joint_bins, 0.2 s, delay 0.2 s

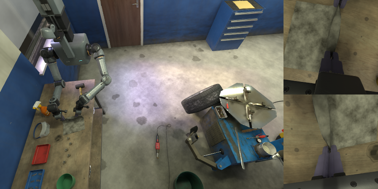R joints 28 -4 -7 80 -1 -103 88, 598 -166 225, 10 2 -100, 98 18 10, 4. L joints 58 18 -66 73 -62 -18 46, 572 -31 230, 18 -50 -85, -98 -19 -9, 4. Torso joints 545. Base. Camera 1262 593 1571, -55 6 -84, 11 99 0

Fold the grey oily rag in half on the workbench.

128 127 129 117 129 164 126 0 126 128 119 121 158 121 101 17 128 128 128 128
